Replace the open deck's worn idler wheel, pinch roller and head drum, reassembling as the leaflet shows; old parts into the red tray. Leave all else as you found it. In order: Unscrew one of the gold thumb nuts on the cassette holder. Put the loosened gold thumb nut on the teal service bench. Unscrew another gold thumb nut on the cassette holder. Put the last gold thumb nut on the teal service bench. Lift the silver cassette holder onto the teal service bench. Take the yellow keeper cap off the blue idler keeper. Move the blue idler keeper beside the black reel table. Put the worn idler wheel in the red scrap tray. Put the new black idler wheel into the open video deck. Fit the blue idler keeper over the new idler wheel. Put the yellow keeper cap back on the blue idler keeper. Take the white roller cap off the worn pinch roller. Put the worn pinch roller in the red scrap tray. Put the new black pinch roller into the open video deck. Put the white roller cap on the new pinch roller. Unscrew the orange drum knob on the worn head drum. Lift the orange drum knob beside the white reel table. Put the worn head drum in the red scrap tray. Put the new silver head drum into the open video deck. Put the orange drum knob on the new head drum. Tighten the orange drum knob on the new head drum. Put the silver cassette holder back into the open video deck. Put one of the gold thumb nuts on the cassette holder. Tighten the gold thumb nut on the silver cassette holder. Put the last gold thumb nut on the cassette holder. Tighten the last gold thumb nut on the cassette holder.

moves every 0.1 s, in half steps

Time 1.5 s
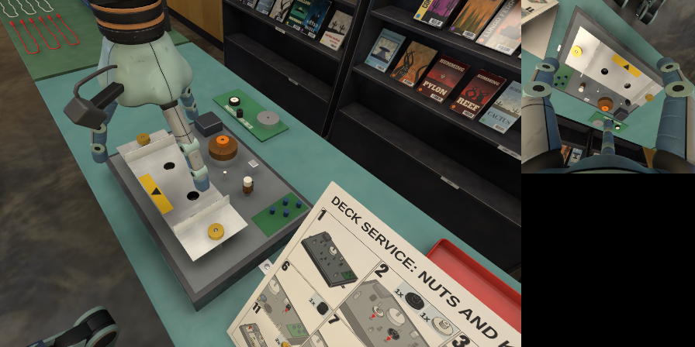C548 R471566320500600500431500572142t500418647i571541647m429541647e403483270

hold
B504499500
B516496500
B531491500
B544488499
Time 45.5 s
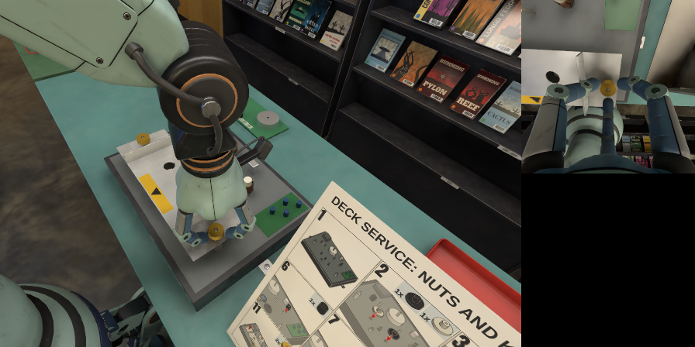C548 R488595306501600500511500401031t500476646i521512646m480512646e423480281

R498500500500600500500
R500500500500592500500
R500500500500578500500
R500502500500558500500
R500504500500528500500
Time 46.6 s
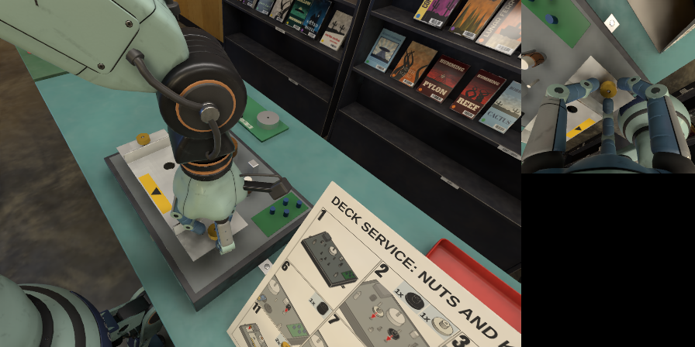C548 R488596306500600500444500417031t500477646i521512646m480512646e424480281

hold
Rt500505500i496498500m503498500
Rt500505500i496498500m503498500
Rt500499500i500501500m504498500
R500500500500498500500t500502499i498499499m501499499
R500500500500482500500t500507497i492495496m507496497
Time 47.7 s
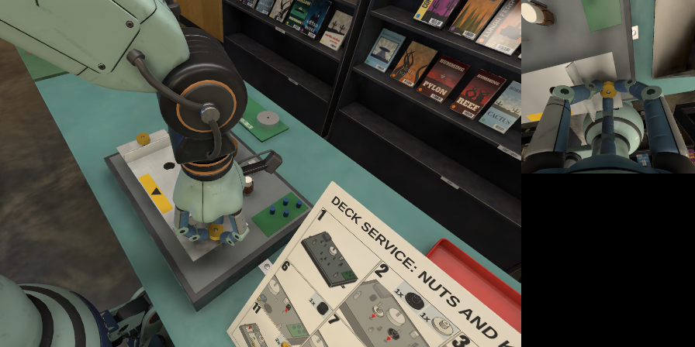C548 R488596306500600500502500400020t500483646i516510646m484509646e424480281

R500500500500412500500t500513494i485489491m515492491
R500500500500410500500
R500500500500410500500m515492492
R500500500500412500500
R500500500500410500500
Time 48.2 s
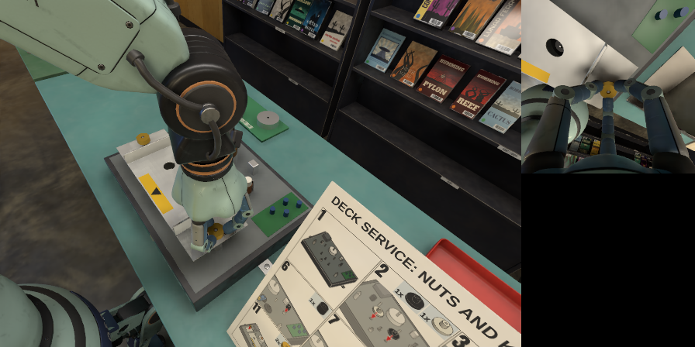C548 R488596306500600500575500434020t500483646i516510646m484509646e424480281

R500500500500410500500
R500500502500412500500
R500500502500410500500
R500500500500410500500
R500500500500412500500
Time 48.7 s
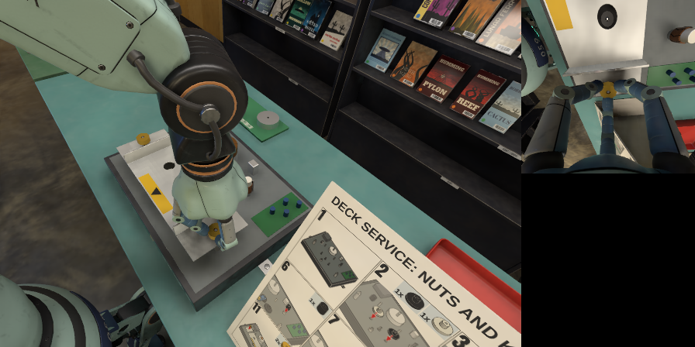C548 R488596306500600501599500512019t500483646i515510646m484508646e424480281

R500500502498424500500
R500500502498440500500i487489492m516493492
R500498502500462500500
hold
R500498502
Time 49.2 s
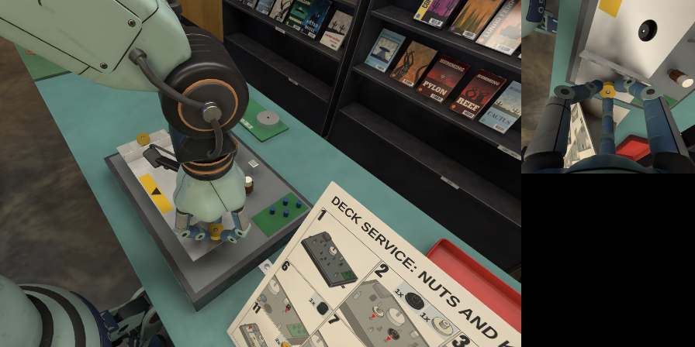C548 R488596306500600500583500556019t500483646i515509646m484509646e424480281

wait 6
R500500500500500500500
hold
hold
hold
Rt500509496i491492495m511495495
Rt500503499i497498499m503498499
Rt500499500i501501500m499501500
Rt500497500i503502500m497502500
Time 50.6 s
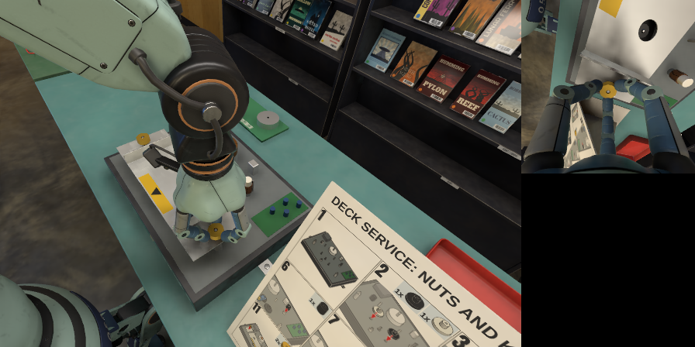C548 R488596306500600500583500556022t500481647i516510646m483509646e424480281

Rt500496500i504502500m496502500
Rm497502500
Rm499501500
Ri504501500
Ri505501501
R500494502i506502501
R500490502500506500500
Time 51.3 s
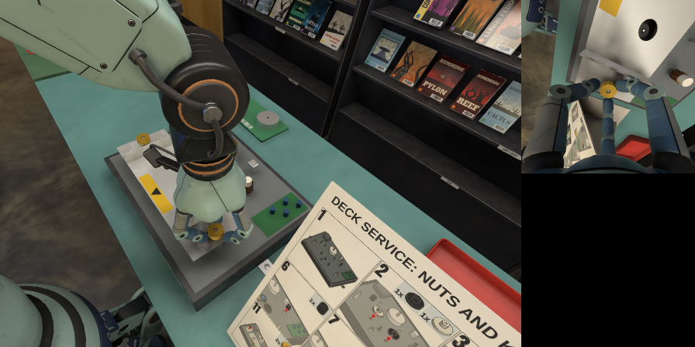C548 R488596306500600500583500556028t500478647i518511646m480511646e424480281

R500494502500528500500i506501501
R500498500500554500500t500499500i501500500
R500500500500578500500t500498500i499499500
R500500500500594500500m499500500
R500500500500598500500i498500500
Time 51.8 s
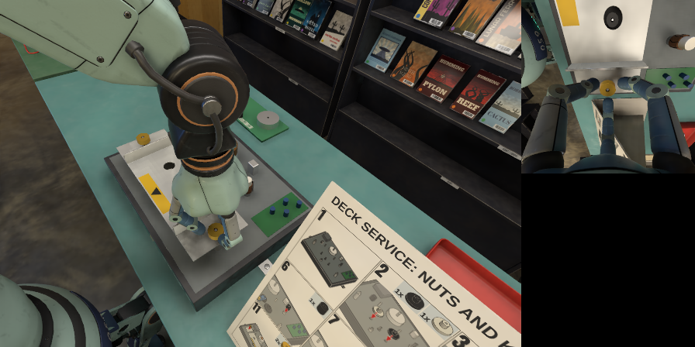C548 R488595307500600500600500503032t500476647i522512646m480511646e423480281

R500500500500602500500i499500500
R500500500500602500500m500501500
R500500500500600500500
R500500500500600500500
R500500500500602500500
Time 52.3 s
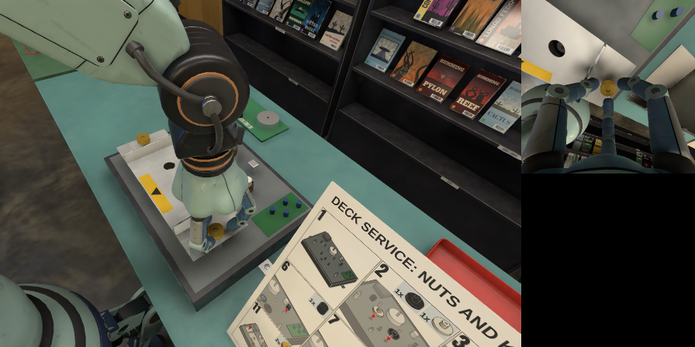C548 R488595307500600500561500420032t500476647i521512646m480512646e423480281

R500500500500602500500
R500500500500602500500
R500500500500602500500
R500500500500596500500
R500500500500582500500
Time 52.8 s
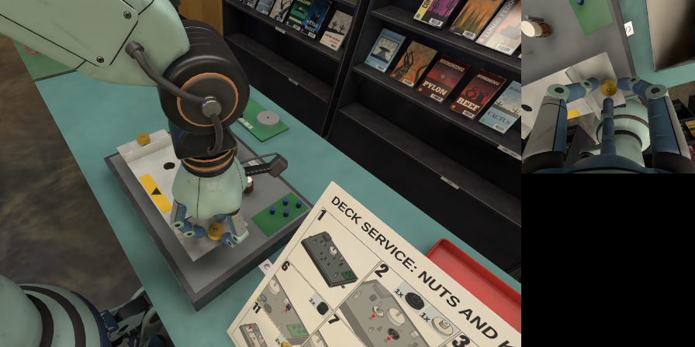C548 R488595307500600500470500405032t500476647i521512646m480512646e423480281

R500500500500562500500
R500504500500534500500
R500506500
R500506500
R500504500
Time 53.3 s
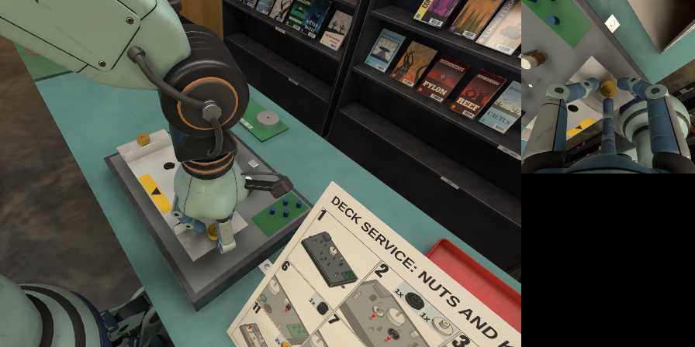C548 R488596307500600500444500417032t500476647i521512646m480512646e424480281

hold
R500502500
Rt500506500i496498500m504497500
R500500500
Rt500506500i496498500
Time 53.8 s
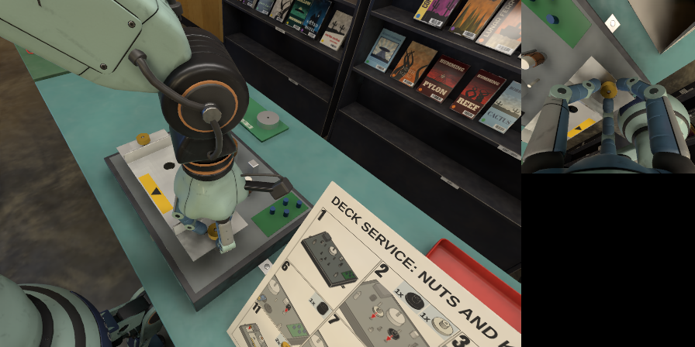C548 R488596307500600500444500417025t500480647i519511647m482510646e424480281

Rt500506500i496498500m504498500
Rt500501500i496497500m504498500
Rt500503498i497498498m503498498
Rt500508496i491494495m509494495
Rt500514493i485492491m515491491
R500500500500496500500t500514493i484491491m516491491
R500500500500476500500
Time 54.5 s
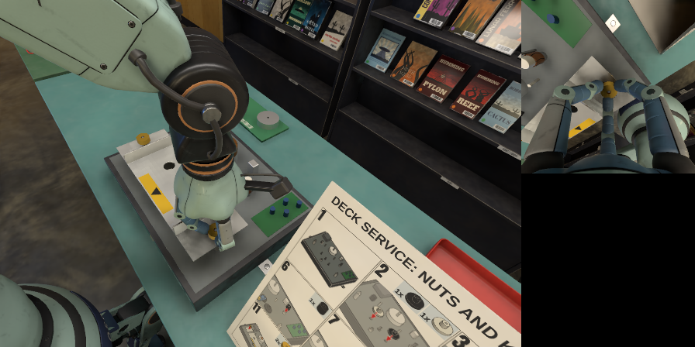C548 R488596307500600500445500416019t500483646i516509646m484508646e424480281

R500498498500454500500
R500498498500432500500m516493492
R500500498500418498500i486490492
R500500498500412498500
R500500500500412500500
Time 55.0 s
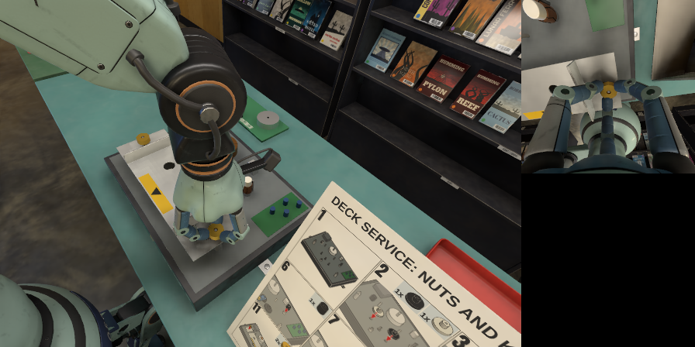C548 R488596307501600500506500400019t500483646i515510646m484508646e424480281

R500500500500410500500
R502500500500410500500
R502500500500410500500
R502500500500412500500
R502500500500410500500
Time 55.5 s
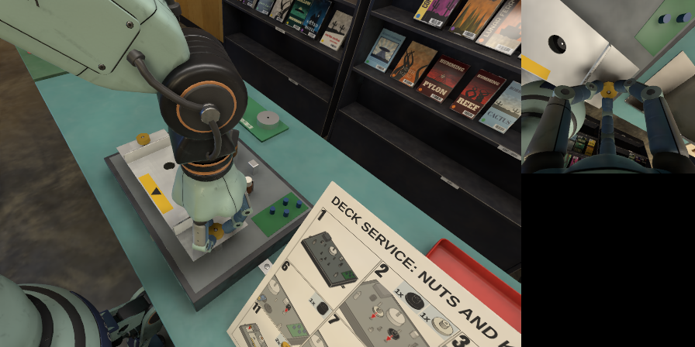C548 R487596306500600500579500438019t500484646i515510646m484508646e424480281

R502500500500412500500i486489492m517494492
R502500500500412500500
R502500500500412500500
R502500500500412500500
R502500502500414500500
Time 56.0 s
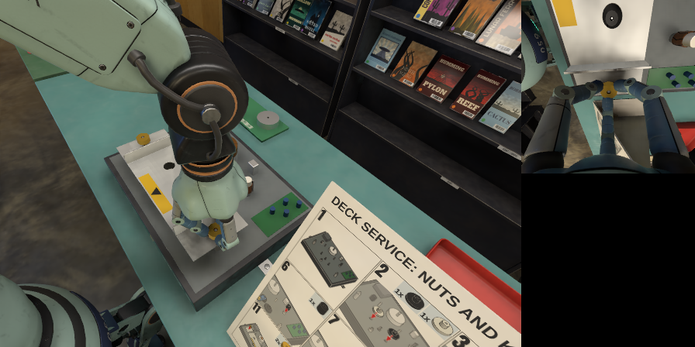C548 R487596306500600500598500517019t500483646i516509646m485508646e424480281

R500500502500428500500
R500498502500444500500
R500498502500470500500
R502496502
hold
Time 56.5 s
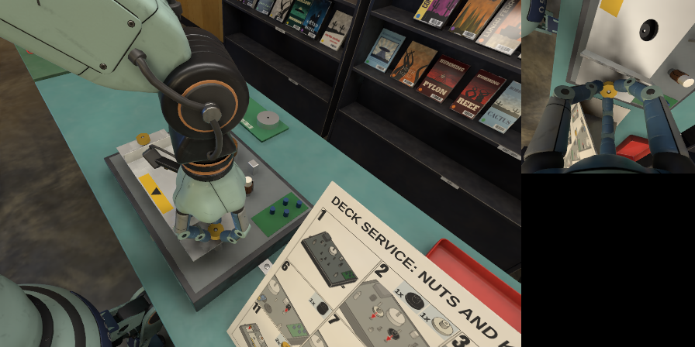C548 R488596306500600500583500556019t500483646i516509646m485508646e424480281

hold
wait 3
Rt500513494i485490491m517495491
hold
hold
R500500500500500500500
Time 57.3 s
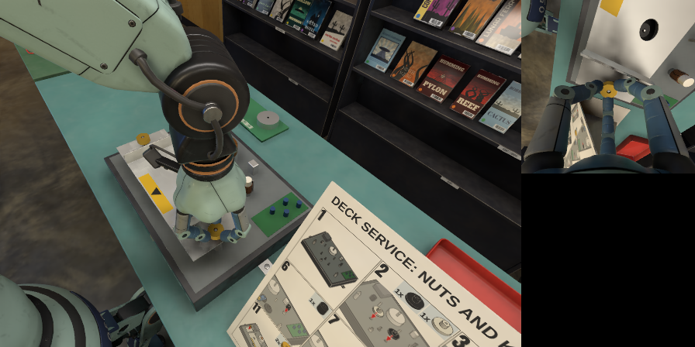C548 R488596306499600500583501556019t500483646i516509646m485509646e424480281

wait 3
Rt500510496i487492493m513495494
Rt500504499i495497498m505498498
Rt500499500i501500500m499500500
Rt500497500i503501500m498502500
Rt500495500i504502500m496503500
hold
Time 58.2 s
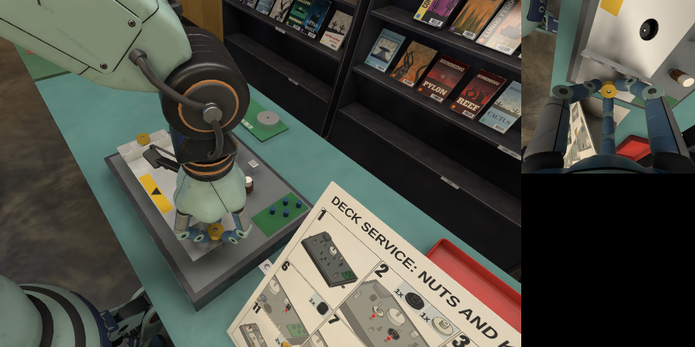C548 R488596306499600500583500556024t500480647i518510646m483510646e424480281

Rt500498500m498501500
Ri504502500
hold
R500496502i505502501
R500492504500504500500i506502501
R500494504500524500500
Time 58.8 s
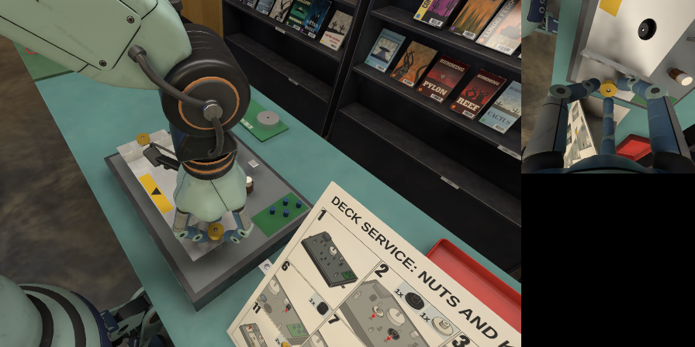C548 R488595306499600500584500555030t500478647i521512646m481512646e423480281

R500498502500548500500
R500500500500574500500t500499499i498500500m499500500
R500498500500592500500
R500500500500600500500t500498500
R500500500500602500500
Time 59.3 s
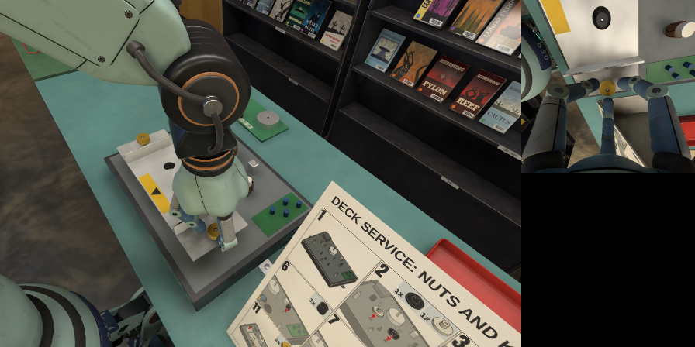C548 R488595307500600500599500488031t500477646i521512646m480512646e423480281

R500500498500602500500
R500500498500600500500
R498500500500602500500
R500500500500602500500
R500500500500600500500
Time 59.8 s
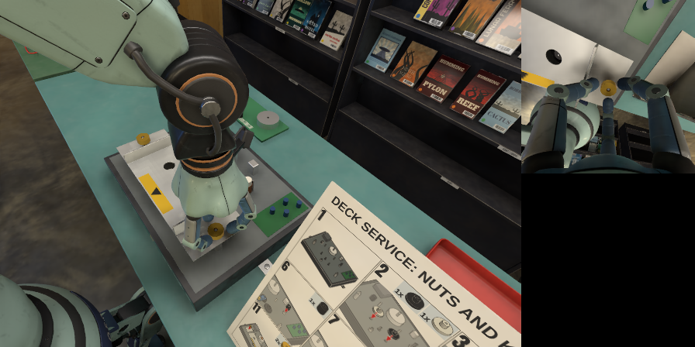C548 R488595306500600501547501412032t500476647i521512646m480512646e423480281

R500500500500600500500
R500500500500600500500
R500500500500600500500
R500500500498584500500
R500500500498566500500
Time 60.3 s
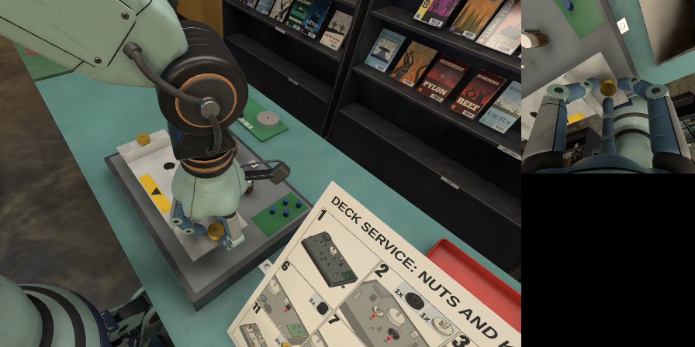C548 R488595306500600500459500409032t500476647i521512646m480512646e423480281

R500502502500538500500
R500506500500514500500
R498508500
R500506500
hold
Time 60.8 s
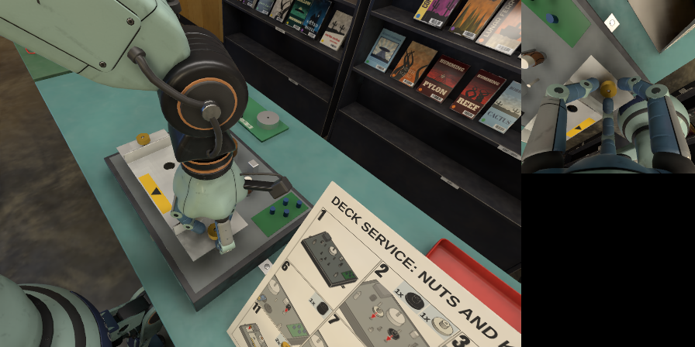C548 R488596306500600500444500417032t500476647i521512646m480512646e424480281

hold
R500500500t500505500i497498500m503498500
Rm504498500
Rt500505500i496498500
Rt500505500i496498500m504498500
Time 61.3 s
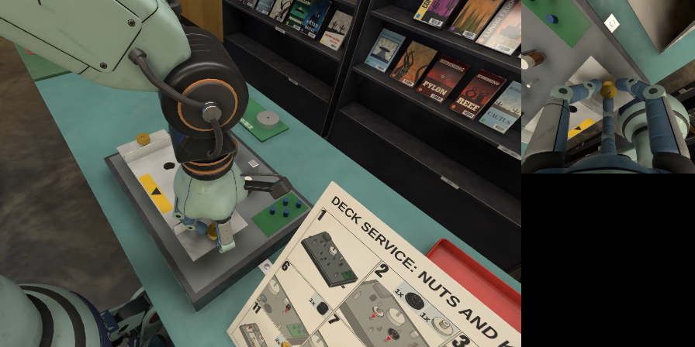C548 R488596306500600500444500417023t500481647i518510646m483510646e424480281

Rt500505500m504498500
Rt500502499i499499499m502499499
Rt500506497i492495496m508495496
Rt500511494i486492492m513492492
R500500500500498500500t500513493i484491491m516491491
R500500500500480500500i485491492
R500498500500458500500t500512494
R500498500500436500500m515491492
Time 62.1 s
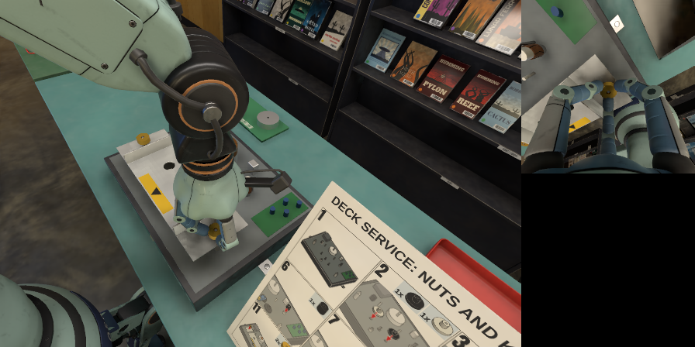C548 R488596306500600500458500409020t500483646i516510646m485509646e424480281

R500498500500418500500
R500498500500412500500
R500500500502412500500
R500500500502410500500
R500498500500410500500
